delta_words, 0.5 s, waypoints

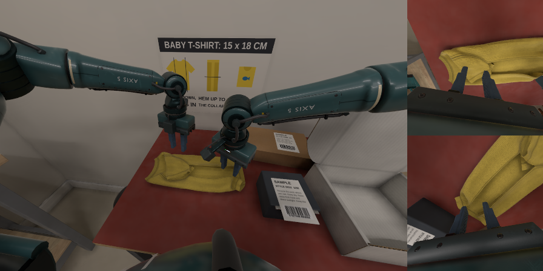R 83 347 277, 5 100 8, -75 -1 66, 33. L -89 325 359, -3 100 -9, 91 -1 -42, 33. Base. Head 7 38. Camera 421, 0 61 79, 100 0 0

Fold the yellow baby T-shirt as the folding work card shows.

R left 16 down 9 near 15 tipaway 2 ccw 17 tipright 1 L right 28 down 3 away 17 tipnear 2 ccw 11 tipleft 2 B500500500
